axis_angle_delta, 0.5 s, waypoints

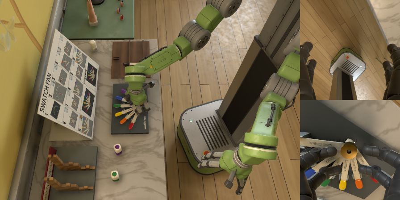R 552 -41 835, 0 -1 -100, -27 96 0, 40, tips 18 -27 131, 18 28 131, -18 22 131, -18 -22 130. L 387 397 1014, 16 -2 -99, 61 -79 12, 126, tips 18 74 147, 18 -74 147, -18 -74 147, -18 74 147. Base. Camera 704 535 1898, -18 -48 -86, -95 32 2

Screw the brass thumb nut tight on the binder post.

right position: -1.4 1.3 0.0; rotation: 0.00 0.00 1.00 61.8; gripper: 3.2; thumb: 0.0 0.2 0.0; index: 0.0 -0.4 0.0; middle: 0.0 0.2 0.0; ring: 0.0 -0.1 0.0
left position: 0.0 0.0 0.0
